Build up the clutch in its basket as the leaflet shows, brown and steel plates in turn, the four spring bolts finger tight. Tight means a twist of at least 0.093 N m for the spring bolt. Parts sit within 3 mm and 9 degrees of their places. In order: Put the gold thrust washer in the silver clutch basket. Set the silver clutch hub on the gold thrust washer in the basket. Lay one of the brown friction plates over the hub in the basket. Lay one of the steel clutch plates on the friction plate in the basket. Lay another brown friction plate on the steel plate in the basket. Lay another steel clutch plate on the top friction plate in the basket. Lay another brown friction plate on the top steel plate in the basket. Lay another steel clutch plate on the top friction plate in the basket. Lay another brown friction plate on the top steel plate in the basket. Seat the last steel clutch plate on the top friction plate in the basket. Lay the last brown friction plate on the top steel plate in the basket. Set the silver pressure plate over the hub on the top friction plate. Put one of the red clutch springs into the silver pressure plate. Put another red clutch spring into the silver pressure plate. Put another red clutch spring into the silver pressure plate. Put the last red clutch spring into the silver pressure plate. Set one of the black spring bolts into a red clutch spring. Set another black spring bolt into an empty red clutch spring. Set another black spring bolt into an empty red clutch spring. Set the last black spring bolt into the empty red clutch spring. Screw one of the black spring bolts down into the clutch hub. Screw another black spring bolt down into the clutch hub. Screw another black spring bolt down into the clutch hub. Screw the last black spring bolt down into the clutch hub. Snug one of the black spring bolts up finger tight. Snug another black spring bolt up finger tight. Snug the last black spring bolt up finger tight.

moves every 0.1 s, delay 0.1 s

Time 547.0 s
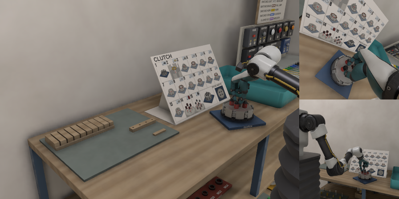C522 R594608502501600500453500588010t515529624i515565625m506543573r490540564l478539557e650581417

R499498499499445501500r500500502l500500502
R500498500499446501500
R499497500499447501500
R499498499499447501500
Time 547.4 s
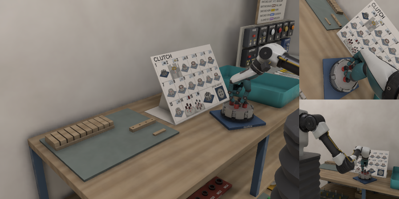C522 R594608501501600501405501531010t515529624i515565625m506544574r490540566l479539560e660572430

R499499499499446501500
R499500498499449500500
R498499498499456500500
R499498497499471500500
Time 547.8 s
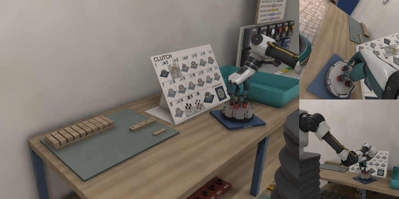C522 R594609502500600501408501461010t515529624i515565625m506544574r490540566l479539560e647565442

R500497498499487500500
hold
hold
R500498498
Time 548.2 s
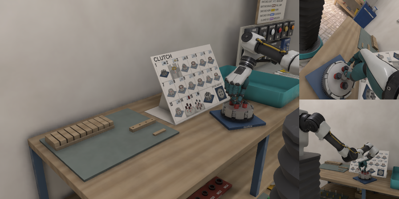C522 R594609501500600500421500438010t515529624i515565625m506544574r490540566l479539560e639561445

hold
hold
R499499498500506500500t500505500i500495500
R499499498500512500500
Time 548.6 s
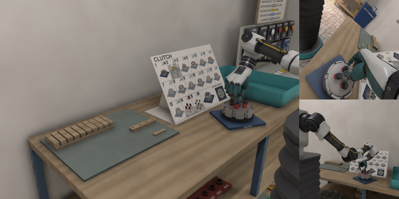C522 R594609501500600500421500438010t515529624i515565625m506544574r490540566l479539560e639561445

R501499498500510500500t500505500i500495500
R501498498500506500500t501500500i501494500
R500499499500512500500t501499500i501495500
R499498499500524500500t500502499i500498499
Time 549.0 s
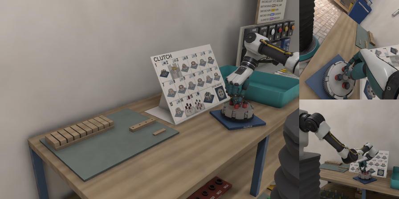C522 R594609501500600500414500448003t515533625i516559626m506544574r490540566l479539560e643563444

R501499499501538500500t501508498i501494498m500500499r500500499l500500499
R502499499501547500500t501514496i501490496m500500497r500500497l501500497
R501498499500552500500t502515495i502486494
R500499499500554501500m500500497r500500497l501501497
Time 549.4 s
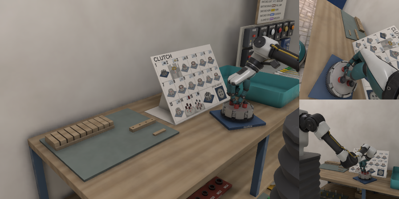C522 R594609501500600500401500484002t514534624i516557626m506544574r490540566l479539559e655568437

R500499499501553501500t503513496i503486495m500500497r500500497l501500497
R500498498501554500500m500500497r500500497l500500498
R500498498500554499500m500500497r500500497l500500498
R500498499500556500500
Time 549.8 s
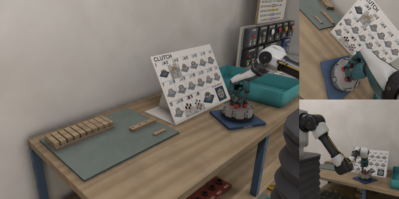C522 R594609502499600500421500562000t514535624i517557625m506544569r490540561l479539555e659576424

R500498499500556499500m500500497r500501497l500501498
R500499498500556499500
R500499498500556499500i501486494m500500497l500501498
R500498498500556499500t503513496i501486495m500500497r499501498
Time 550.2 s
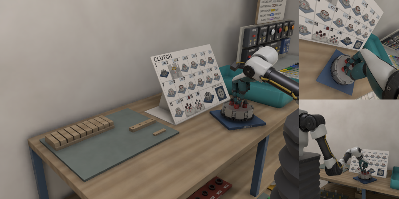C522 R594609502498600499487500599000t514536624i518557626m506544566r490541558l479540553e641583413

R500498498500556498500
R500498498500557498500
R499498498499557499500m500501499r500502499l500501499
R499498498499555499500
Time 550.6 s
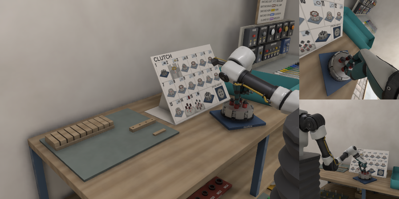C522 R595609502499600501561500579000t515535624i517557625m506544563r490542556l478541551e621580415

R500498498499540499500
R500498498500520499500
hold
Rt504514496
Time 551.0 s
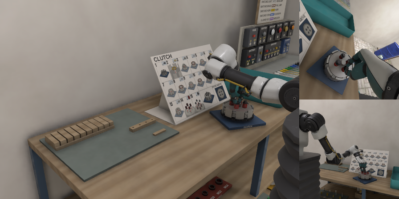C522 R595609502500600501594500535001t514535624i517556625m506545562r490543556l478542550e611572423

hold
R500498499500498500500t503509497i501491497
R500496499500493500500t500502499i500498499
R500495499500484500500t499499500i500501500
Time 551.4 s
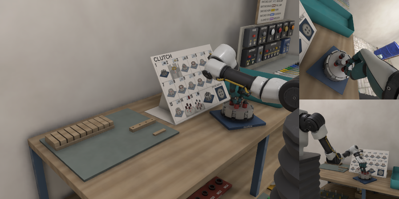C522 R595609501500600501594500535001t515535624i517557626m506545562r490543556l478542550e611572423

R500496499500467500500t499497500i500504500
R500497498500453500500t500495500i500506500m500500501r500499501l500500501
R500498498500446500500t500495500i499506500m500499505r500498504l500498504
R500498499500445500500t500498500m500499504r500499503l501497504
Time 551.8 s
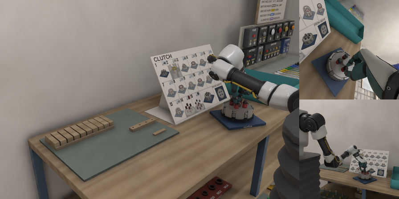C522 R594608502500600500572500570007t514531624i517561626m506545562r490543556l478542551e618578417

R500499500501445500500m500499507r500498506l500499504
R499499500501445500500i499500500r500499504l501500502
R499498500500444501500m500501504r500500504
R499498499500445501500m500500502r500500502l500500502
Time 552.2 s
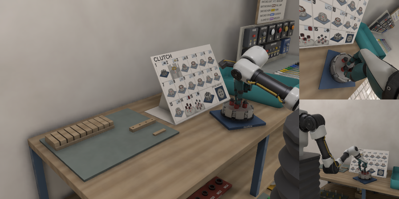C522 R594608502500600500503500600010t514529624i516565626m506543570r490541562l478540555e635583412

R499498499500445501500m500500502r500500502l500500502
R499499498500445500500m500500502r500500502
R499498499500445500500t501500500m500500502r500500502l500500502
R499498499499446501500m500500502
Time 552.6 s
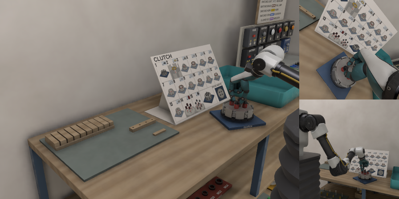C522 R594608501501600501433500574010t514529624i515565626m506544572r490541565l478540558e656579421

R499497500499446501500
R499498499499447501500l501499501
R499499499499447500500
R499499499499447500500
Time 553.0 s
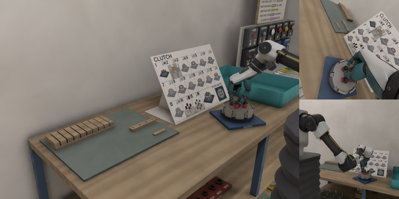C522 R594608501501600501400501509010t515529624i515564626m506544574r490541566l478539559e658569434

R499499498499451500500
R499499498499459500500
R500499497499475500500
hold
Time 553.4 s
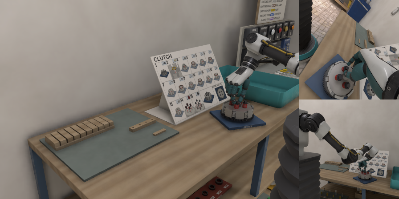C522 R594609501500600501416500445010t515529624i515564626m506544574r490541566l479539560e642562444

hold
hold
R500498499
hold
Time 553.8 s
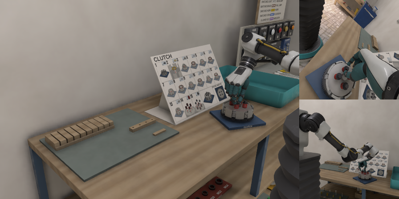C522 R594609501500600500421500438010t515529624i515564626m506544574r490541566l479539560e639561445

hold
hold
R499498499500503500500t500505500i501494500
R499498499500506500500
